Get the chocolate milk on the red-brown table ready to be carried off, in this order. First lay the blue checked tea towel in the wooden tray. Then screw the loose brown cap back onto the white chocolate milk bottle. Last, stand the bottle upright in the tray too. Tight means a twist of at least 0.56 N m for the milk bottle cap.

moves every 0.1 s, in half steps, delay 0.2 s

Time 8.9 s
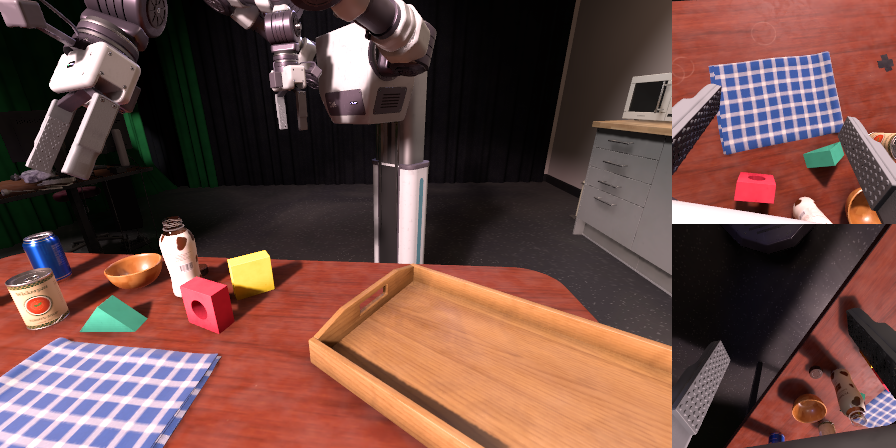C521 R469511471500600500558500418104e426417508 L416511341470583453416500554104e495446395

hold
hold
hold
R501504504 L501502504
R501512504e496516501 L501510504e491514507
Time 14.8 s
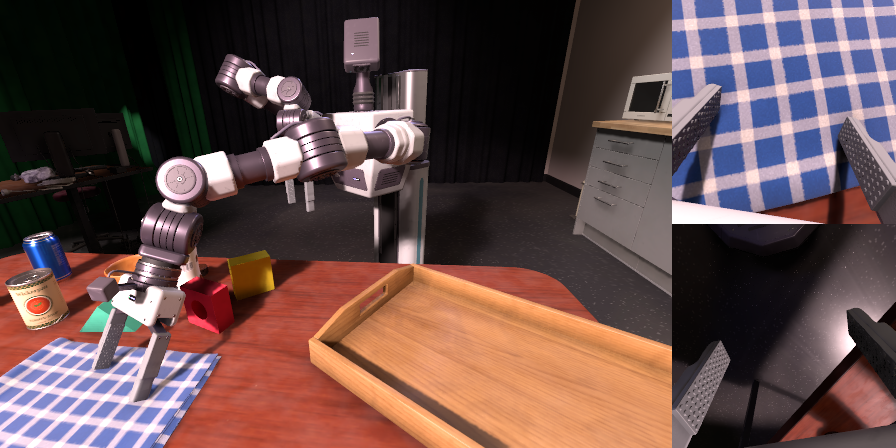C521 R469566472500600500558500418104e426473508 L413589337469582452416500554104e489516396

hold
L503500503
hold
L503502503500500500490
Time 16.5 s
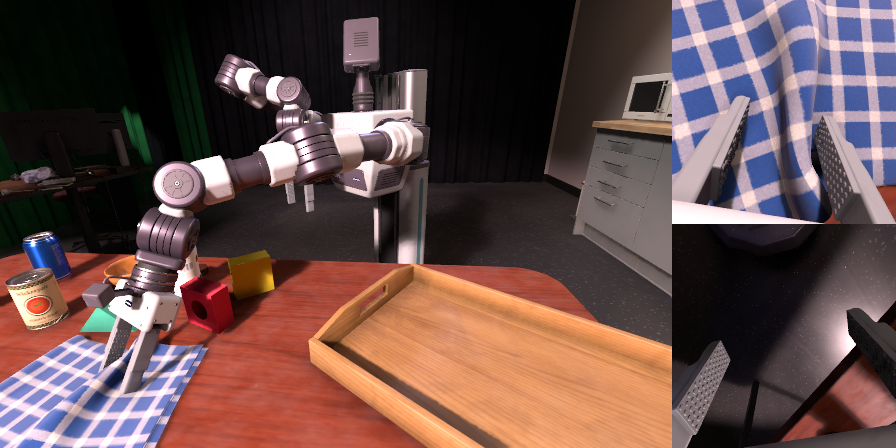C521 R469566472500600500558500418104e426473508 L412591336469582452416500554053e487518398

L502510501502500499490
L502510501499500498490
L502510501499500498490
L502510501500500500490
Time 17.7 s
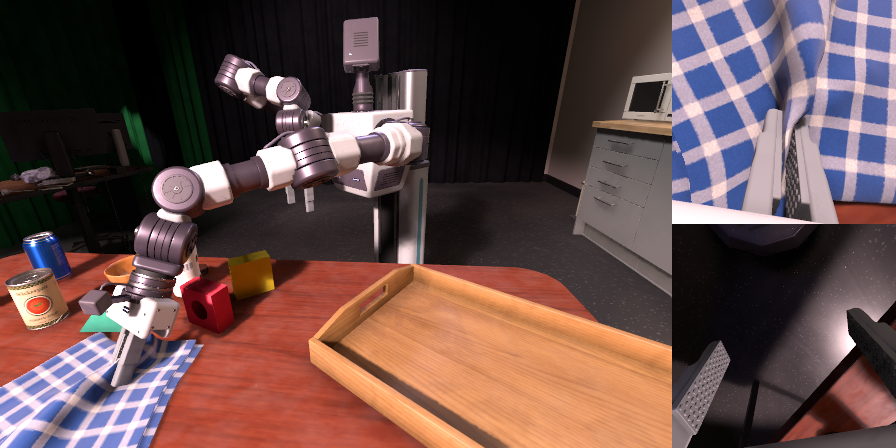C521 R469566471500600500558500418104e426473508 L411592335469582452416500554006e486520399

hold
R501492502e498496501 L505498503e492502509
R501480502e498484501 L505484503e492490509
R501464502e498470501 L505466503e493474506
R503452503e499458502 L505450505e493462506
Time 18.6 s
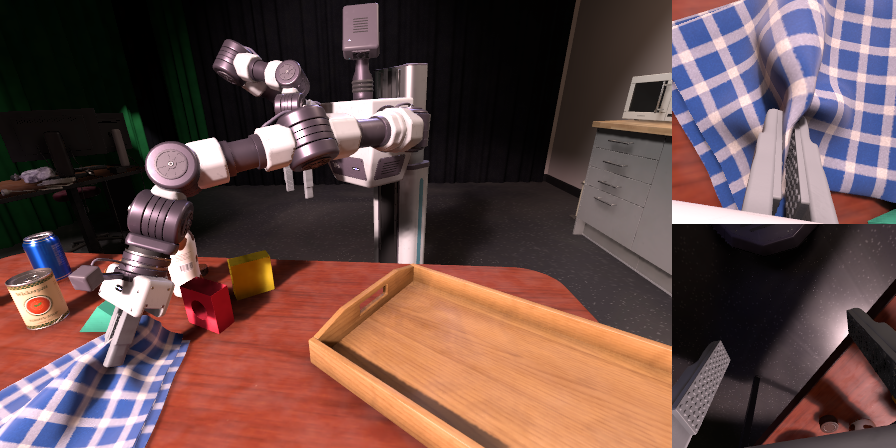C521 R469555471500600500558500418104e426463509 L412582335470582452416500554006e486511399

R501458502e498462499 L503456503e493466506
R501458504e498462499 L504456505e493466506
R501456504e498460501 L504454505e492464509
R501464502e497464497 L504460505e492468509
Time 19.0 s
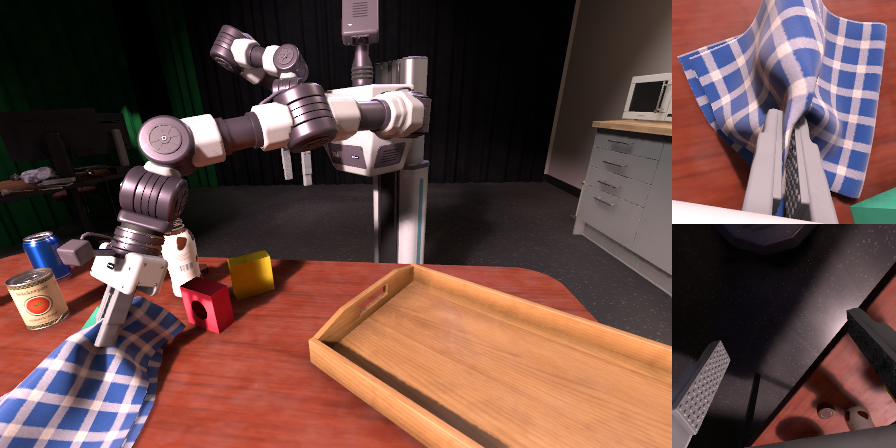C521 R469545471500600500558500418104e426452509 L412572335470583452416500554006e486500399

R501478502e494476493 L504474505e490478509
hold
hold
hold
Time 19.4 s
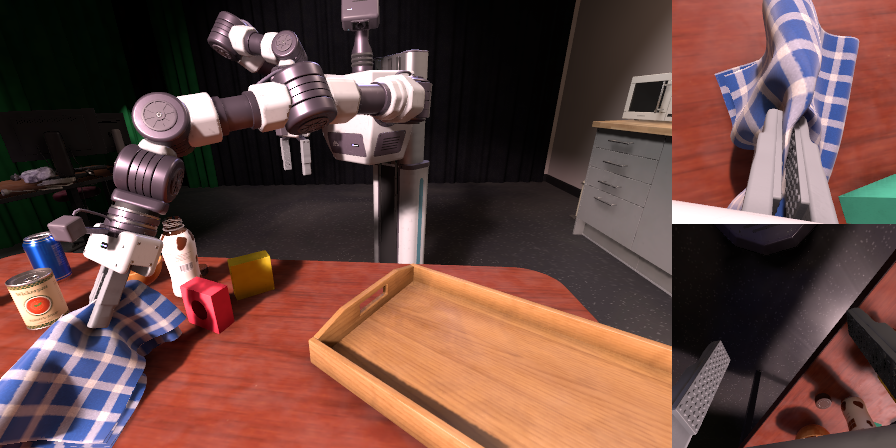C521 R469540471500600500558500418104e426446508 L412566335470583452416500554006e486494399

hold
hold
hold
hold
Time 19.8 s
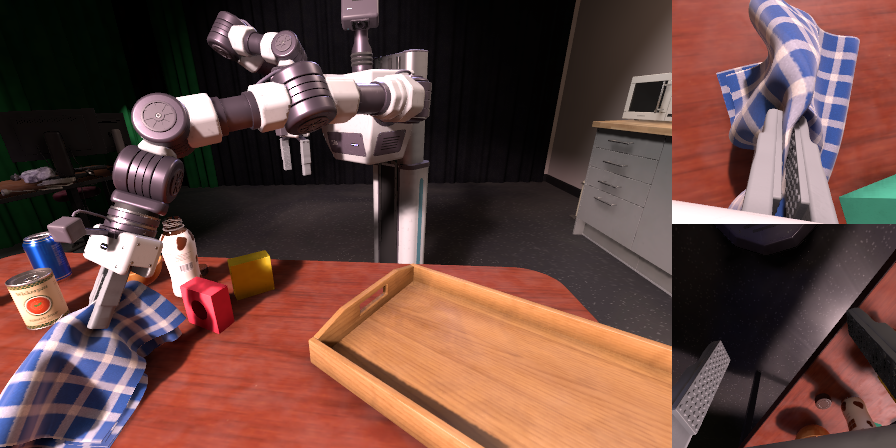C521 R469540471500600500558500418104e426446508 L412567335470583452416500554006e486494399

hold
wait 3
L507484504498500501500
L514470504497500503500
L526446503493502506500
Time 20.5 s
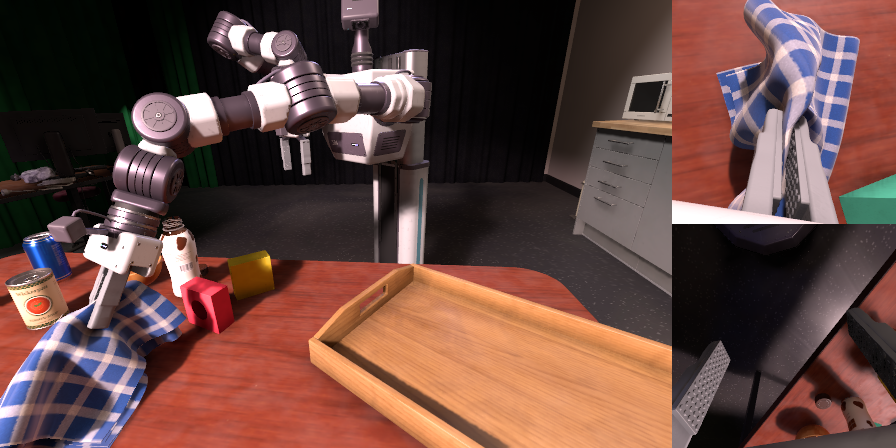C521 R469540471500600500558500418104e426446508 L412567335470583452416500554006e486494399

L538428504491504507500
L557416504490504507500
R501498504 L575418508488504510500
L588428510488504510500
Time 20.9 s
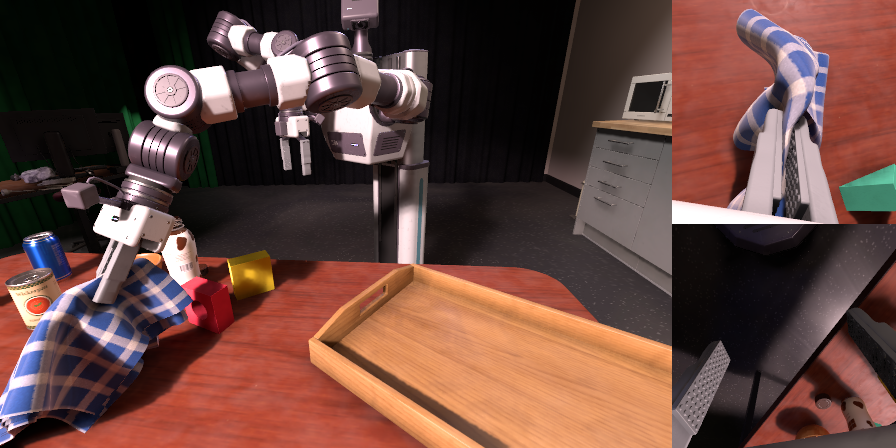C521 R469540471500600500558500418104e426446508 L418555335466579449417500555006e497485391

L596444510488504510500
L603452510488504510500e620480468
L605456510488504510500
L603458512488504508500
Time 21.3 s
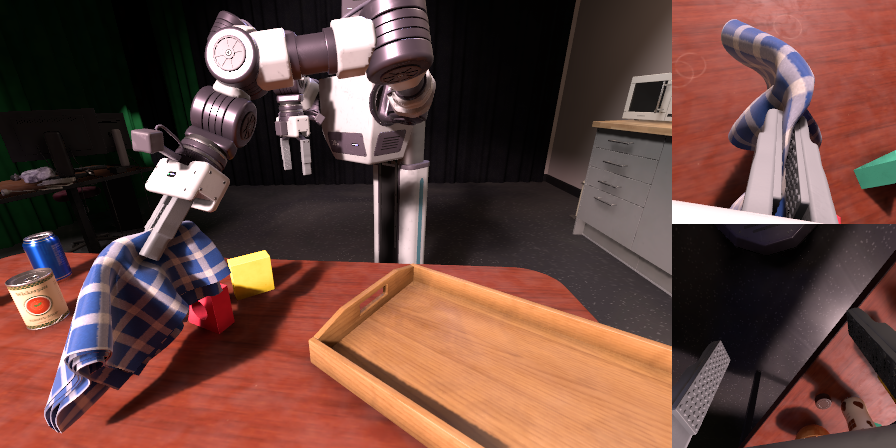C521 R469540471500600500558500418104e426446508 L440540337458570442419499558006e530475379

L605458512488502508500
L605458510490502507500
L607458509490504509500
L607458511488504510500
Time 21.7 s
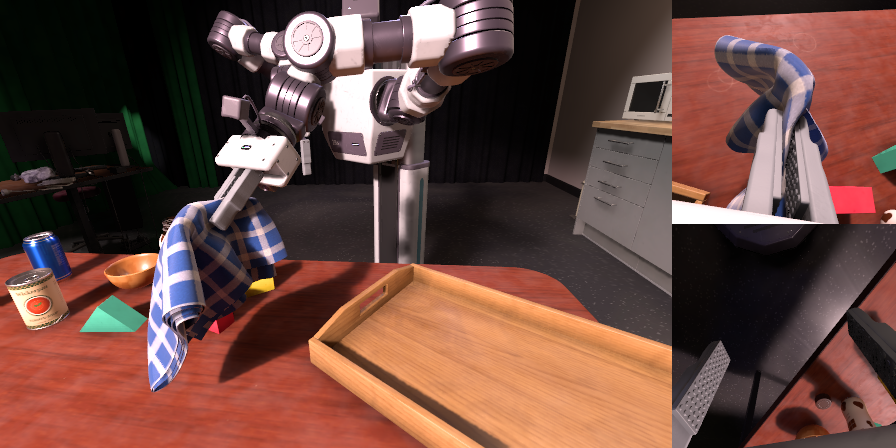C521 R469540471500600500558500418104e426446508 L459532339453562438420499560006e549475377

L605458512488504508500
L605460510488504508500
L605464510488504508500
L607476511490504507500
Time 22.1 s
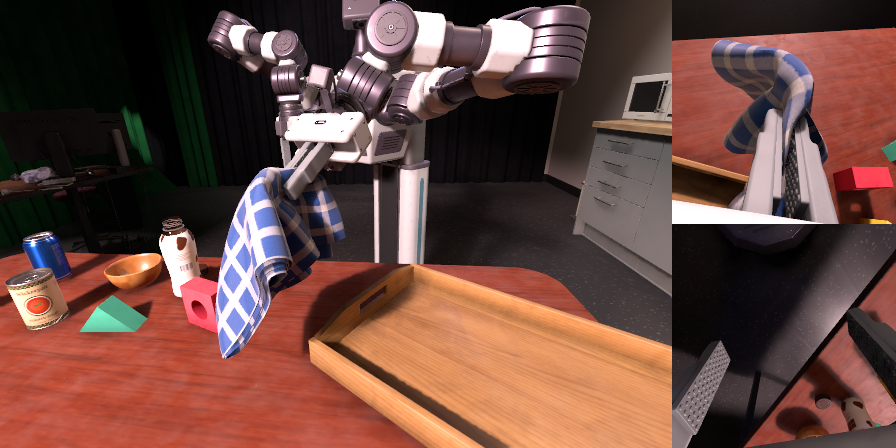C521 R469540471500600500558500418104e426446508 L482523341447553434422499562006e577483380

L610492513491504507500e603606569
L612512512495504504500e593616580
L605530512499506502500e575612589
L602546506500506500500e565606596
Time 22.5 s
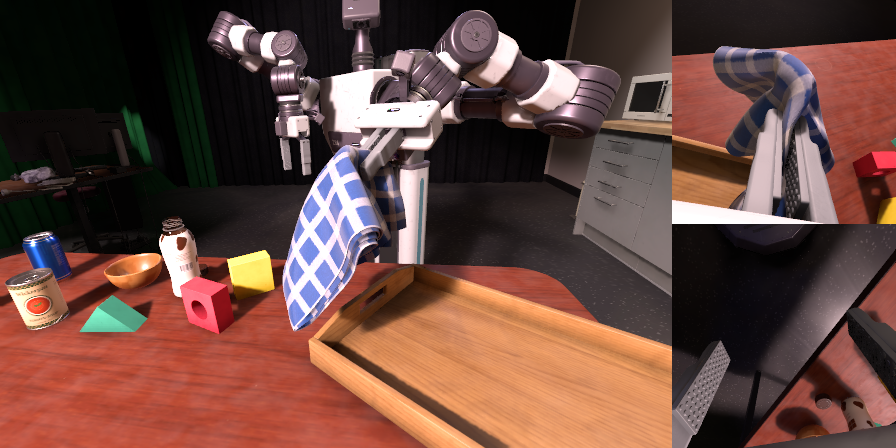C521 R469540471500600500558500418104e425446509 L505520344442545432424500565006e601502393

L596554500502506499500e548598595
L585562492505504495500e530568575
L579570484511502488500e521538550
L568578475517500485500e510508520
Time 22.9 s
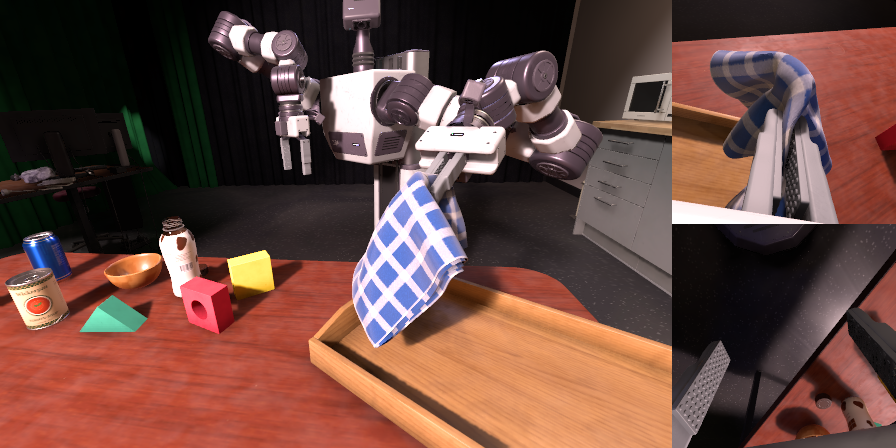C521 R469540471500600500558500418104e425447509 L526530344440546435426500568006e615525412

L562580468520500482500e504492501
L557580465520500482500e501482489
L556580461520500482500e496476480
L556580461519500480500e492474471
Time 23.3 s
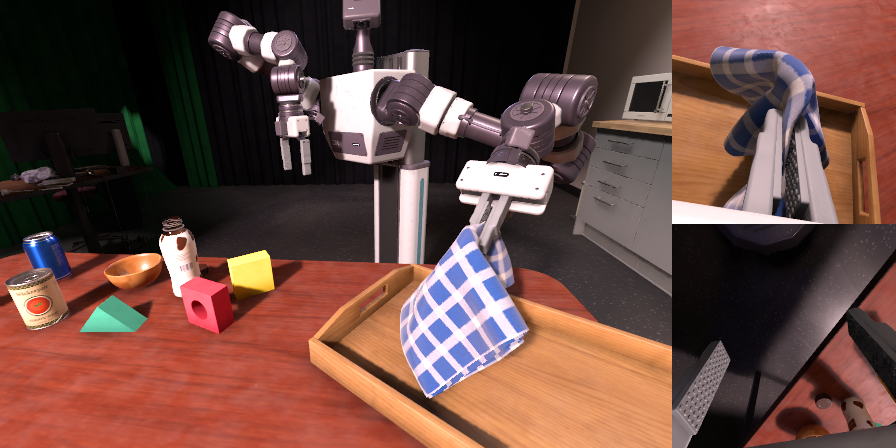C521 R469540471500600500558500418104e425447509 L540547338445560442427500568006e617529419

L556576461519500480500e488470466
L552570464518498482500e486470465
L548564465516498483500e481468462
L547560468516500483500e478464460
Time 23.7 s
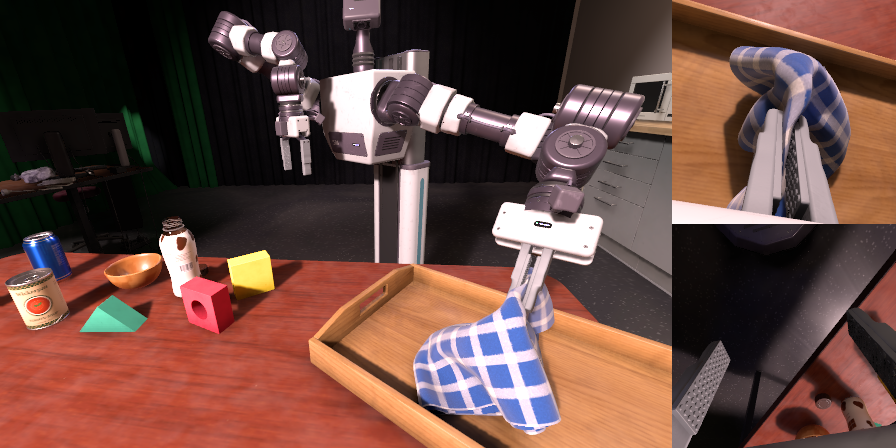C521 R469540471500600500558500418104e425447509 L552565329454575452427499569006e616523414

L543556469514500484500e473464456
L543556469514498484500e468464455
L542550471513498486500e464466452
L535536478511500488500
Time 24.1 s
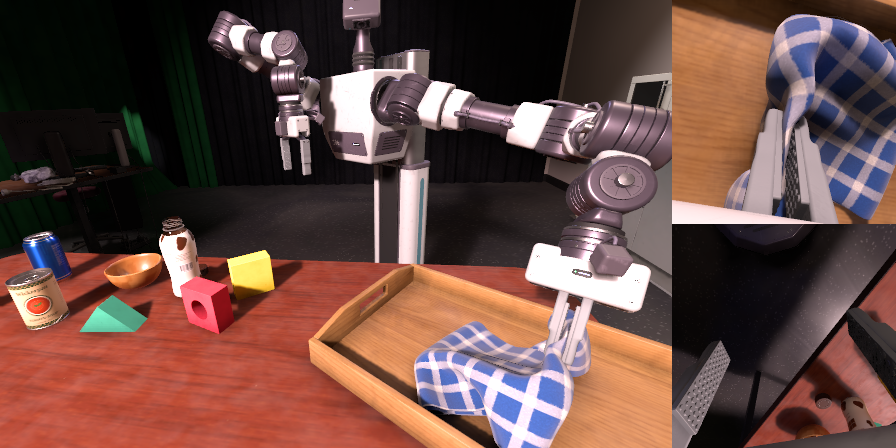C521 R469540471500600500558500418104e425446509 L562579322464585462427499568006e612516406

L523522487506500492536
L512508497
hold
L501496502
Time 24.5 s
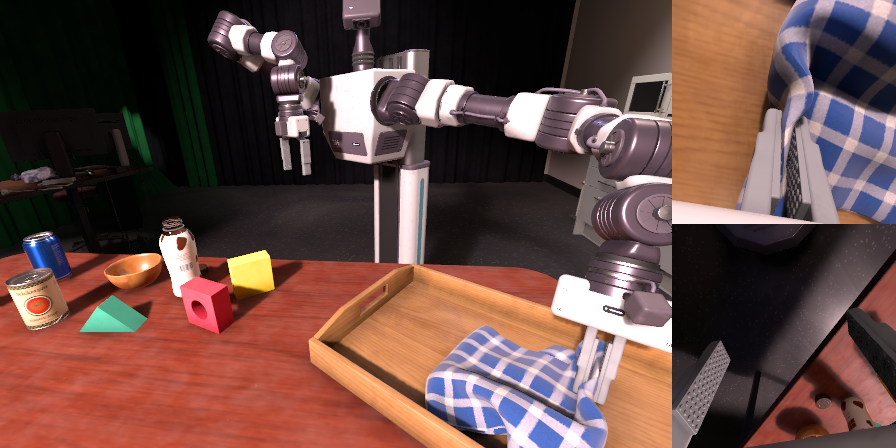C521 R469540471500600500558500418104e425446509 L568587317470590468427500568010e606510398

hold
L499498502
hold
hold
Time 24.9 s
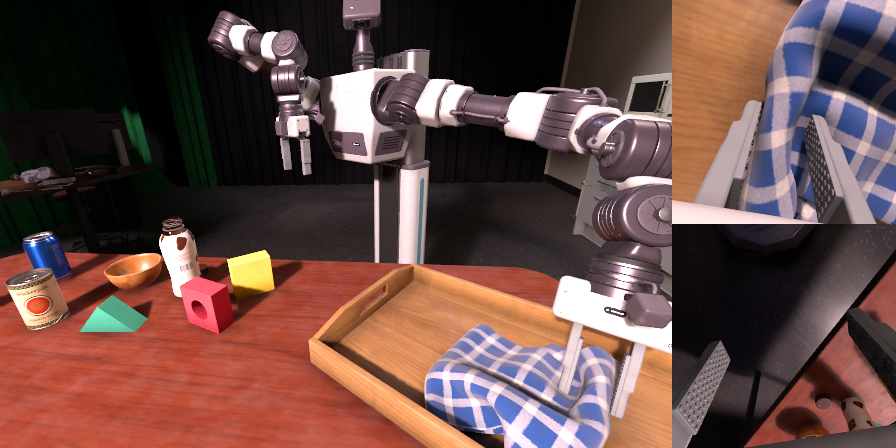C521 R469540471500600500558500418104e425446509 L568586317470590468427500568042e605510397

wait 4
L499496502
hold
hold
hold
R499498502498502501500 L501486502
R496498501498504499500 L501470504498500501508
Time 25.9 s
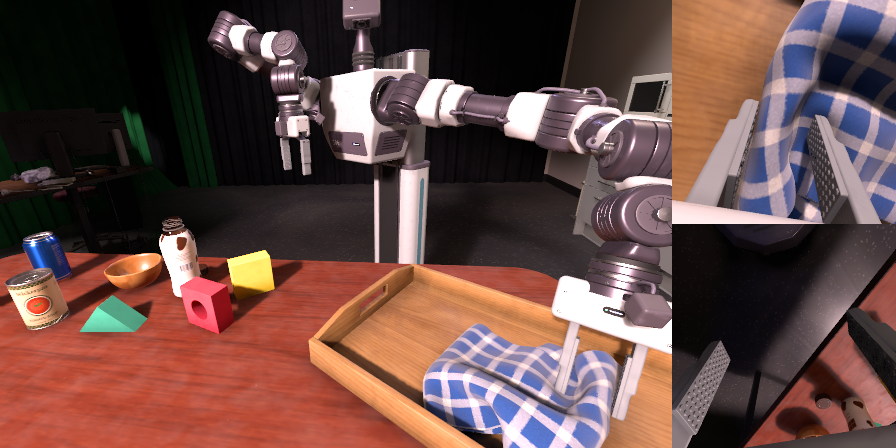C521 R469540471500600500558500418104e425446509 L568586317470590468427500568042e605510397

R489500499495506497500 L502442506494502500500
R485500498493508498500 L504420507491502498517e515502515
R479500498491512496500 L497400505487502499500e513494511
R474498495488516495500 L484394502485504500508e512476507
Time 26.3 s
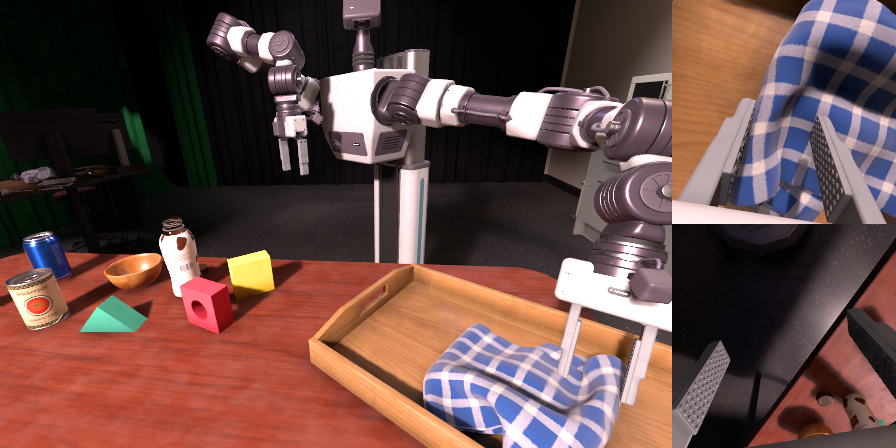C521 R467540471501600498555497416104e424447510 L568578317470589465427502569051e607510399

R469498492488520493500 L458398497485504498500e503458497
R469500492487520491500 L433414490484504496500e489456484
R466500491487520491500 L408436483485504498500
R466500491487520491500 L397460481487502498500
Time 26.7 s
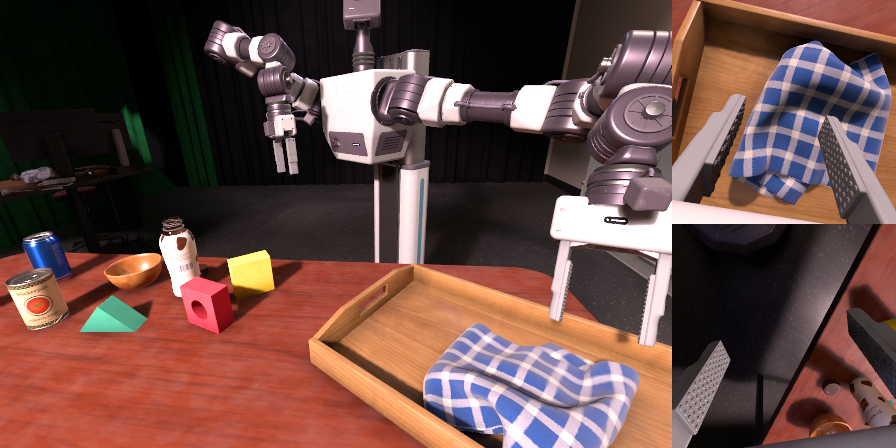C521 R462540469505599489543488411104e418450517 L563557316470585456429510569063e610506401

R466500491487520489500 L392470479487502498500
R467498493487520489500 L392474479487502498500
R467498493487520489500 L393474481487502498500
R467498493487520489500 L391476483485502498500
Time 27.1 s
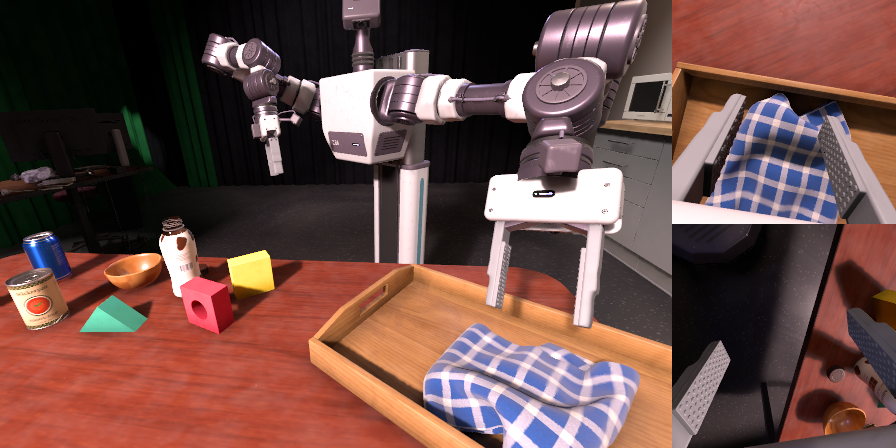C521 R454540466510597479529477407104e411455527 L541549311471581449431519569063e602499394

R466498491488520489500 L390476487484502496500
R468498490488518489500 L392476493486500496500
R469498492488518489500 L392476501486500496500
R467498493488518487500 L393478512486502496500e420472473
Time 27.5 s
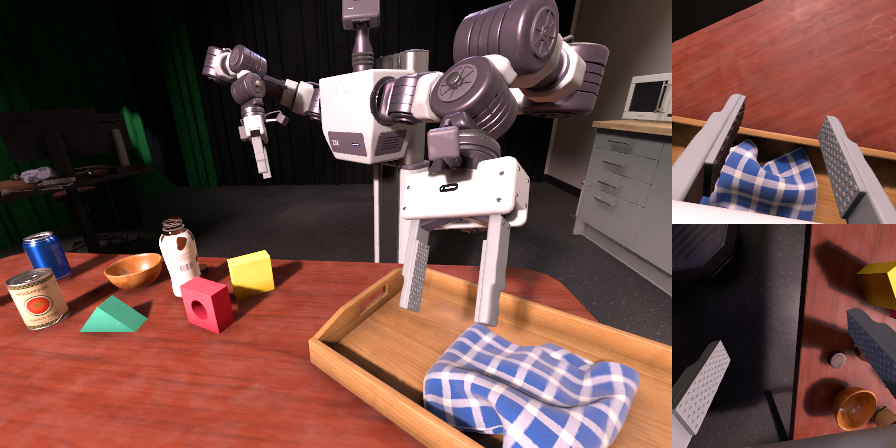C521 R447540464515594469512467406104e406462537 L517544307473576441432528568063e589494385

R467498493487518485500 L394478524486504494500
R467498493490518486500 L397478533488508493500
R469496492490518486500 L401486547493520490500
R468496490489518484500 L406488556498530486500
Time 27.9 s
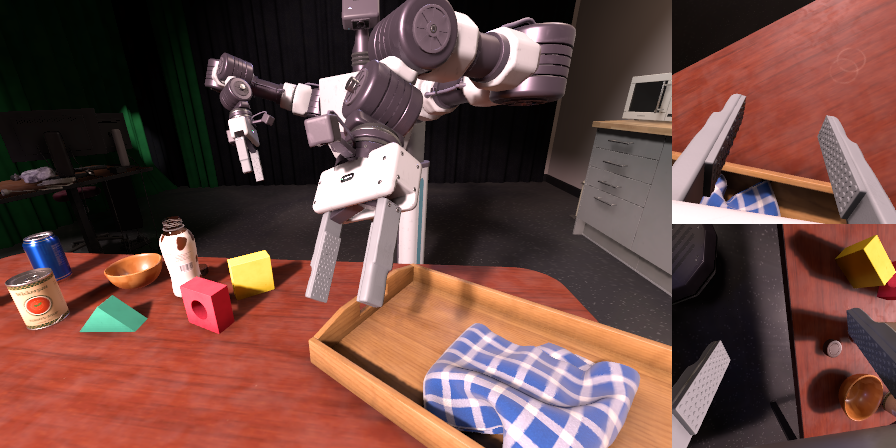C521 R440540462519589459496459409104e402469546 L494540310474571435435537566063e571488378

R469498492489518484500 L410488565500534485500
R467498493489518484500 L411488575498536486500
R467496495489516484500 L418490584498536486500e442478500
R467496493491516482500 L424494590498534486500e440476502
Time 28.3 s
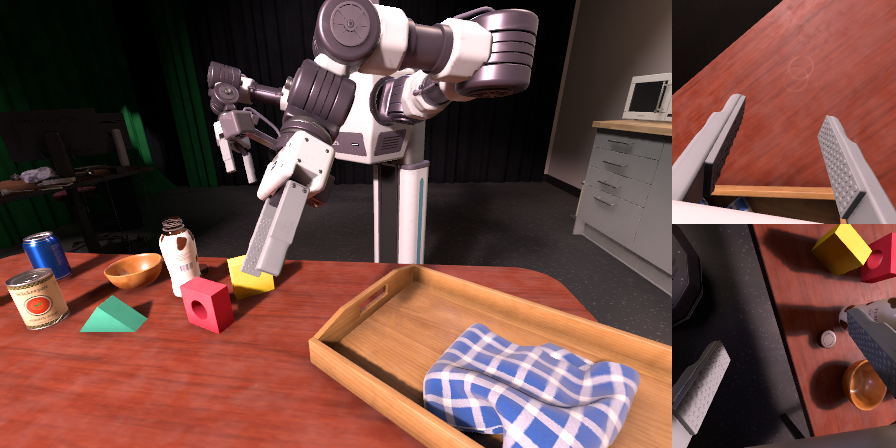C521 R432540459523584450479454414104e401475554 L473538322468573439454544577063e557484376

R467496493491516482500 L429494595499532488500e441478504
R467496493491516482500 L432496598499534488500
R467496493491516482500 L432494598499534488500
R469496492491516482500 L432494598499532488500e437470514
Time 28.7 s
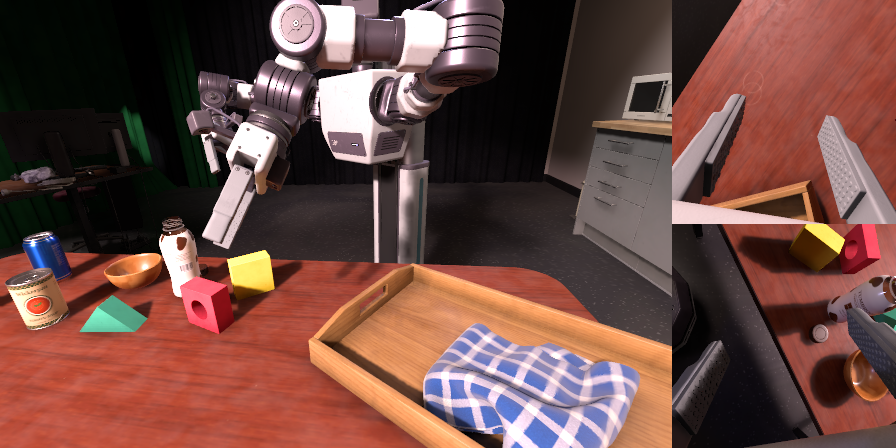C521 R425539457527577442463453420104e400481560 L457537341461575447480549585063e546480376

R466496491491514482500 L432496598499532488500e431462520
R469498492491514482500 L434494598499534488500e431470522
R471498492490514480500e501520512 L434494598497534490500e431480522
R470498490492514479500 L434494596497534490500
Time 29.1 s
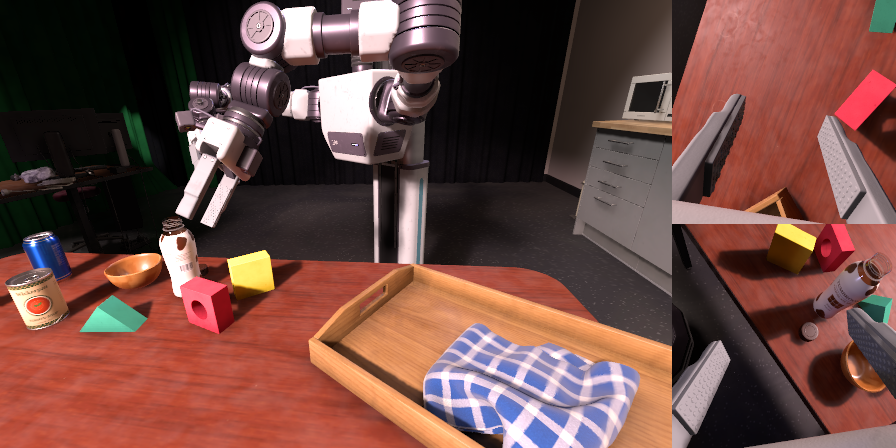C521 R418538455531569434448454428104e400487565 L442536361456579456505551586063e533473379

R471500487492512479500 L434496598497534490500
R473502487492512479500 L436496595497532490497
R473502487492512479500 L436496597498532492500
R476502488492512479500 L436500597498534492500
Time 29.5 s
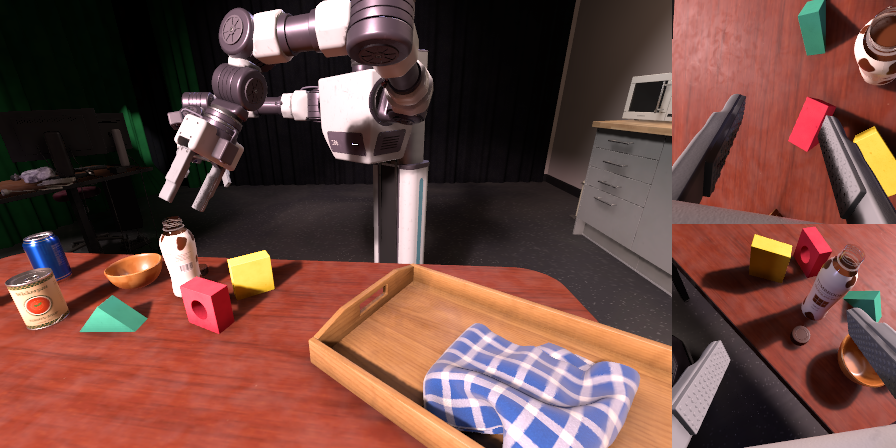C521 R411539452534560427434460436104e400491567 L427536382453581466530551580063e518469384

R477504486492512477500 L439510594498536492500
R479506483492510477500 L447520590497536490500
R480508481494510479500 L457532577496532487500e436502545
R482508480494510479500 L469540561498526480500e435506550
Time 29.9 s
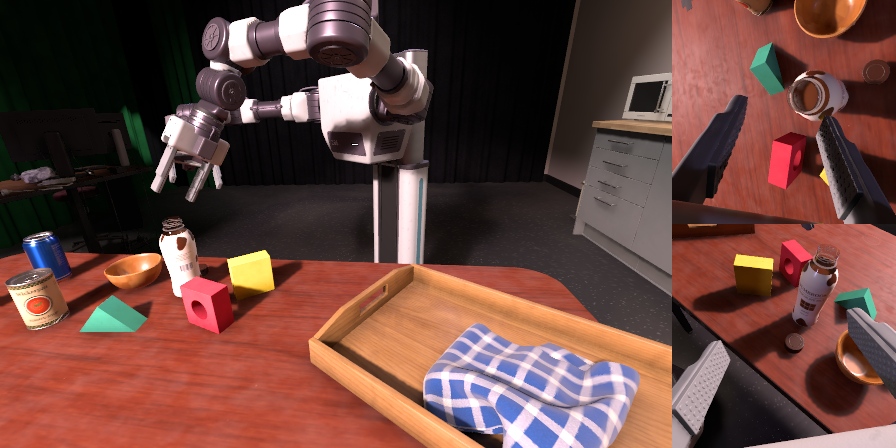C521 R405540449536550421423468445104e400497567 L413537402451584477553550568060e503468392

R482508480492510477500 L484542546498518471500
R484510480492508477500 L493546540499514467500e428504568
R484510480493508477500 L497550534498512465500e429500578
R486510479493508477500 L501552527498510465500
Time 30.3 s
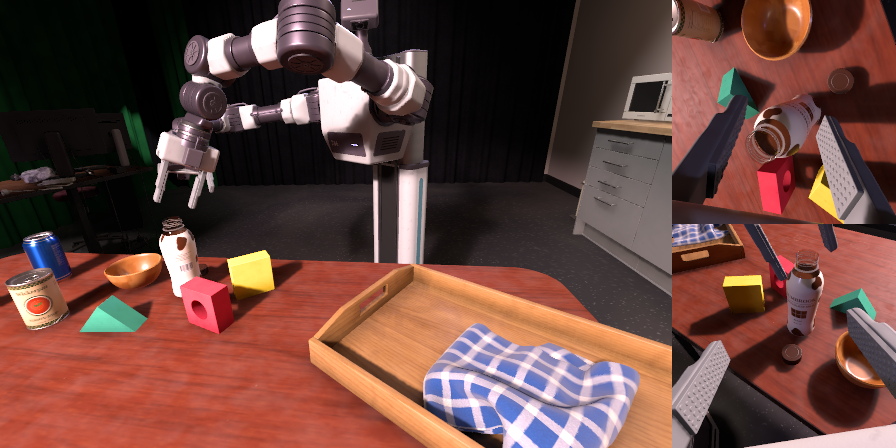C521 R401542445538539416415479452104e400504565 L407546414463591483572539557060e489469402

R488514479493506477500 L505556526500510463500
R490512478495506481500 L507560523500512463500e431538601
R493510481496504485500 L507556519501510466500e440544602
R496508487496504487500 L509548516501508473500
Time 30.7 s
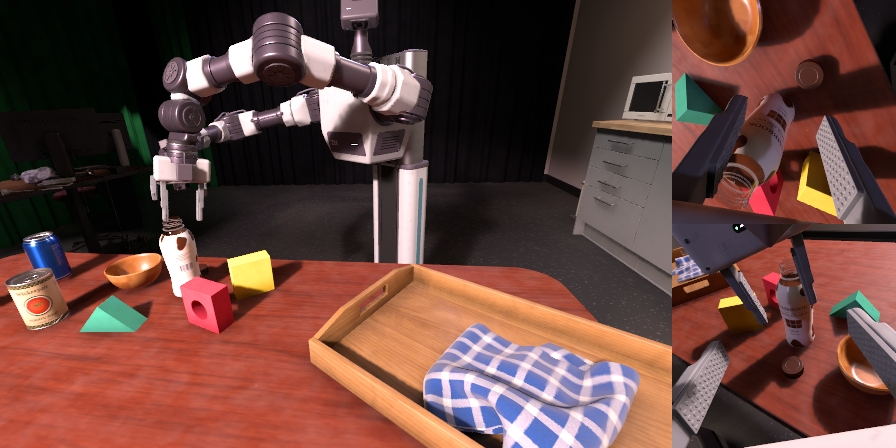C521 R397545440540529413410493456104e400511561 L406558421488598485585518550060e474471419

R497504490497504490500 L508534514501506481500
R502502493 L505520509501504489500
R503498495499500498500 L505506503501502496500
hold
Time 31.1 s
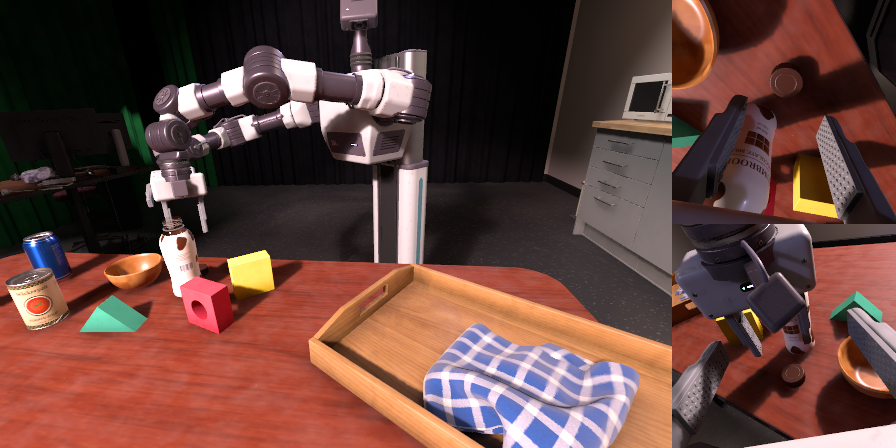C521 R396547438540523412409500459104e400516558 L407568424506599487589501545060e464481438

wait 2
L506500500
hold
R504498501 L508500500
L512500499
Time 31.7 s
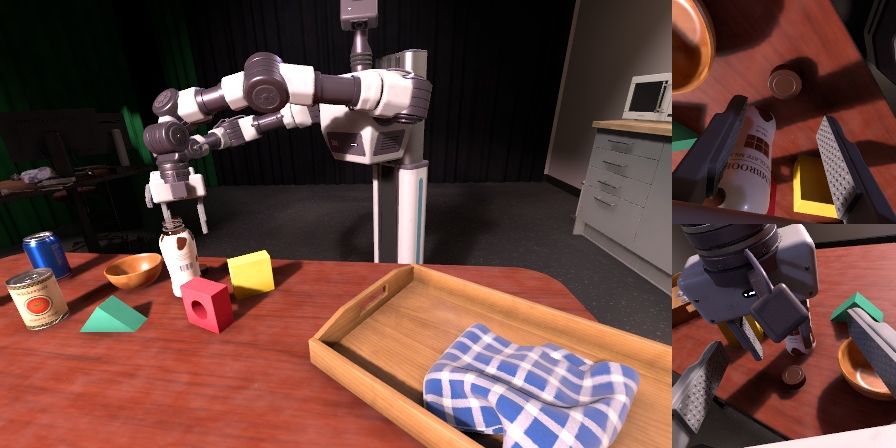C521 R396547437541523412409500458104e400516557 L407569424507599487590500544060e462483441

R504496501 L512500497
hold
hold
L506500500
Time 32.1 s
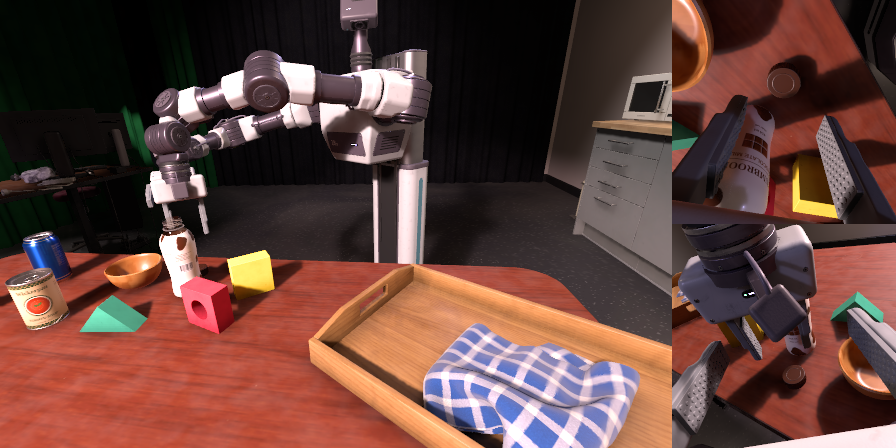C521 R396547438541523412409500458104e400516558 L407569424507599487590500545060e463482440

L508510500
R504498499 L510522497
L508544491
L509560489498502501500
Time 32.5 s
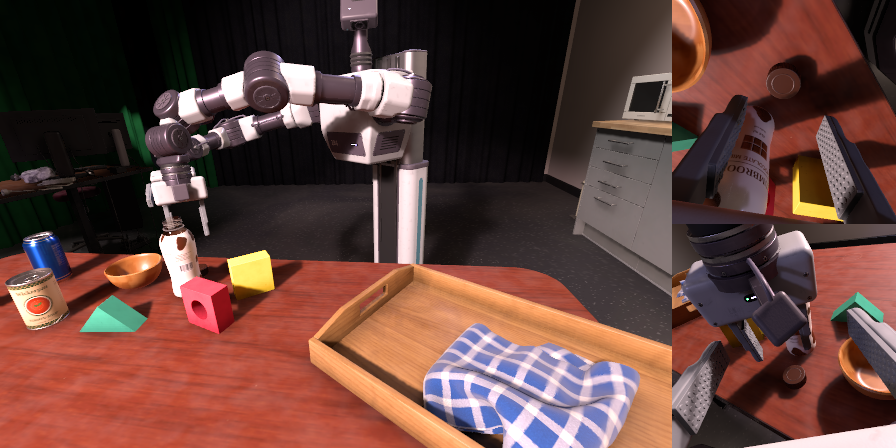C521 R396547438541523412409500458104e400516558 L408571424507599487590500544060e463483439

L510564491
L509554493
L505548496
L506542498
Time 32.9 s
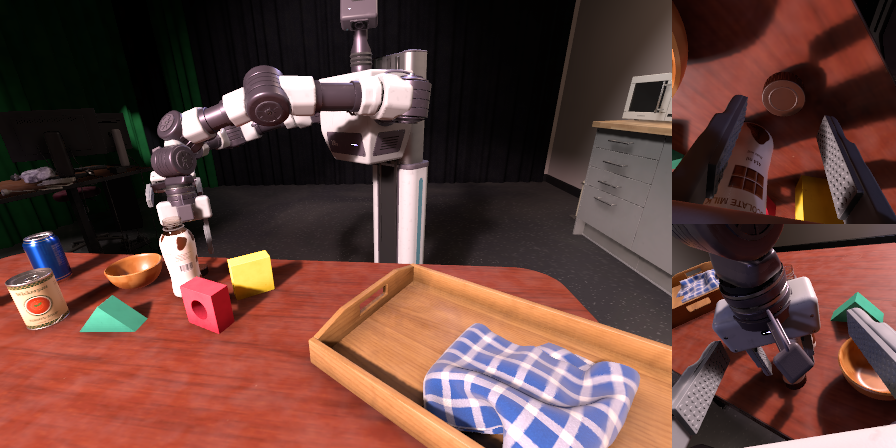C521 R396547437541523412409500458104e400516558 L409583421507599486590500544060e462490438

L506534498
L506524498
L504512501
hold
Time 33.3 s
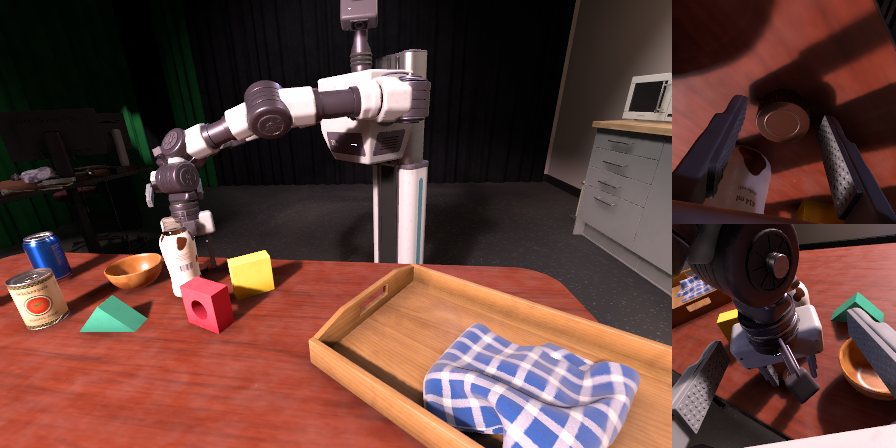C521 R396547437541523412409500458104e400516558 L409592421507599486590500544060e462498439

L506498500
hold
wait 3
L506496500
hold
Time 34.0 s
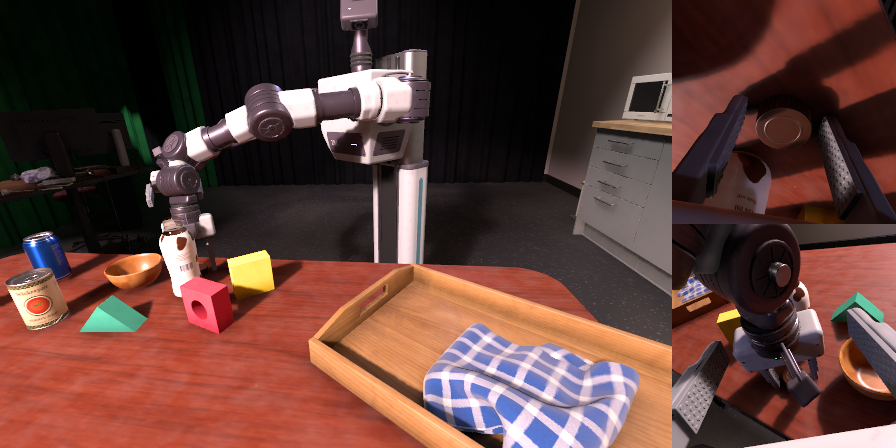C521 R396547437541523412409500458104e400516558 L409593421507599486590500544060e462499439

hold
hold
L506498500500500500461
hold
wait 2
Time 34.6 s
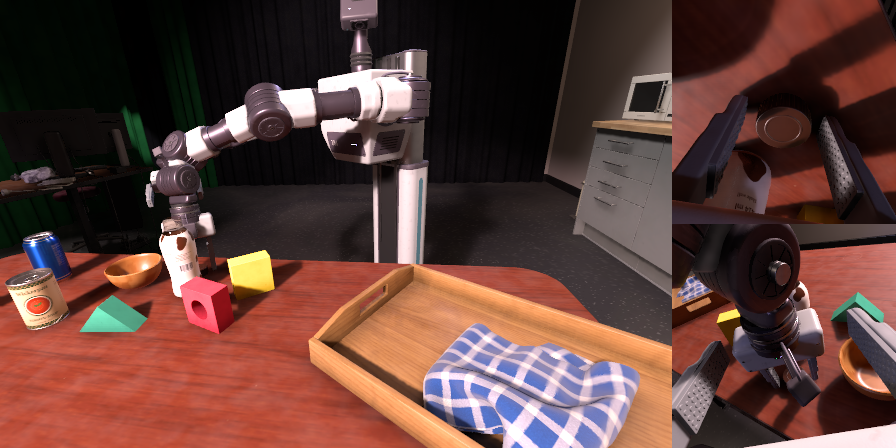C521 R396547437541523412409500458104e400516558 L409592421507599486590500544060e462498439

hold
hold
hold
hold
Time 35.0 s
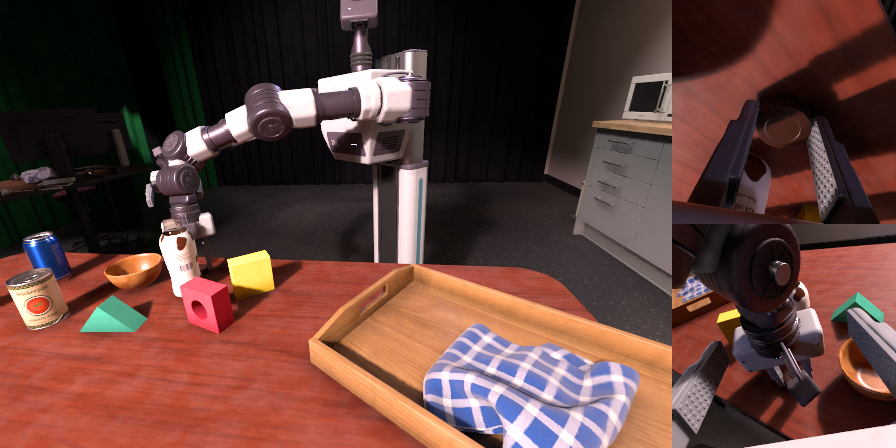C521 R396547437541523412409500458104e400516558 L409592421507599486590500544041e462499439

L506492500
L506480500500504500500
L506458498500510500500
L504432499500516500500
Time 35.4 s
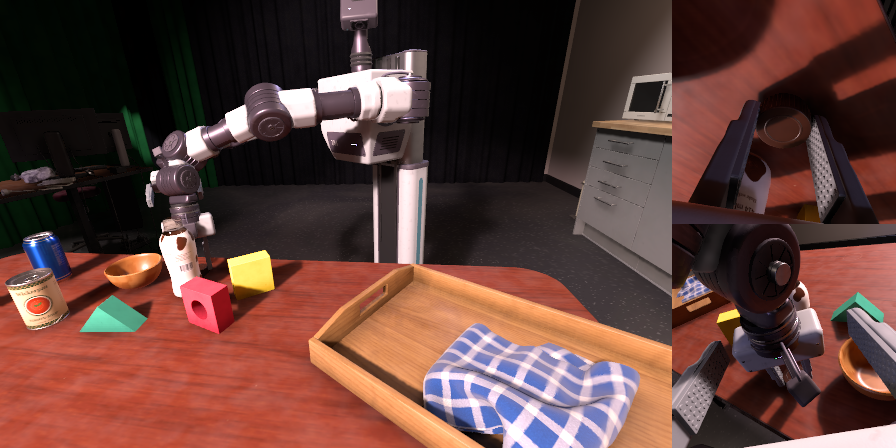C521 R396547437541523412409500458104e400516558 L409592421507599486590500544040e462498439

L506410500500520500500
L506396500502522499500
R505500496 L506390498502524499500
R509504487 L504386499500526500500
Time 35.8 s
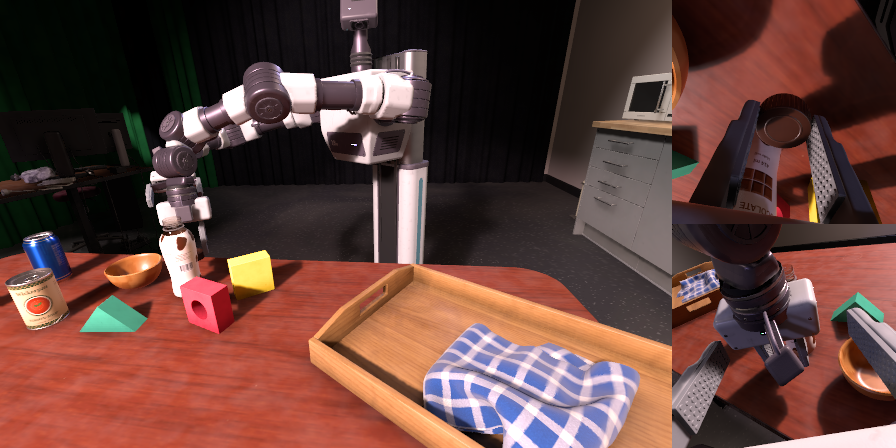C521 R396547437541523412409500458104e400516558 L408579421505599485594500533040e463486435

R515512473 L503388497500526500500
R521520457 L507390494502526499500
R527528442 L510404470502528499500
R531532433 L515432435500530500500
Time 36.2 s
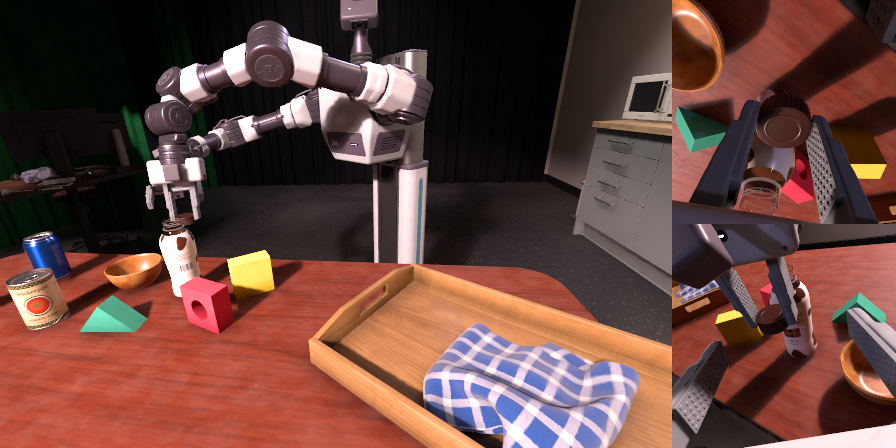C521 R397548435541523412409500458104e400517555 L408555421502599484599501515040e468468435

R532534429 L517464414500530500500
R532534431 L517494412500524500500
R531532433 L514512434500516500500
R531532433499502502500 L510522468498508501500
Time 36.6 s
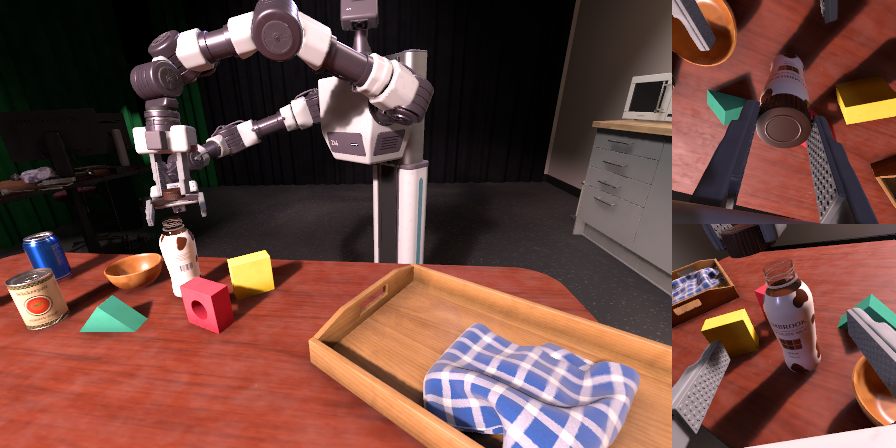C521 R403555421541523412409500458104e402522543 L410540409499599485600500493040e474458431

R531530435 L506520492
R529528440
R525522447
R523518456
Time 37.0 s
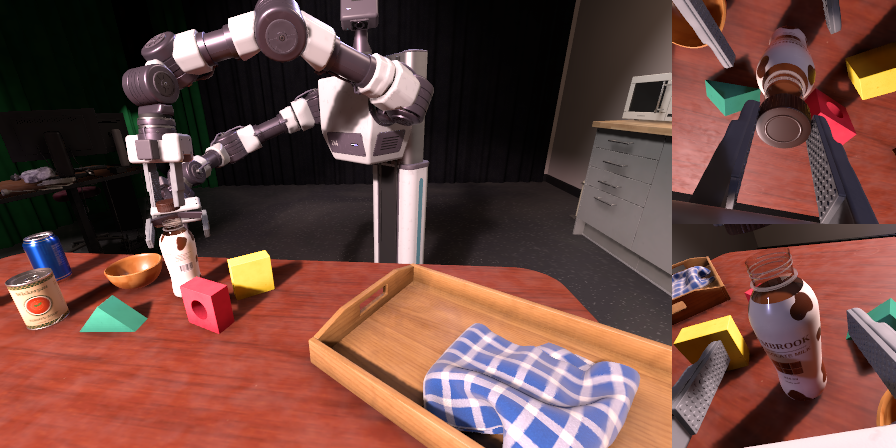C521 R410563405540523411409499458104e407528525 L412544400498599485599500485040e475460426

R518512468
R512506478
R508502485
hold
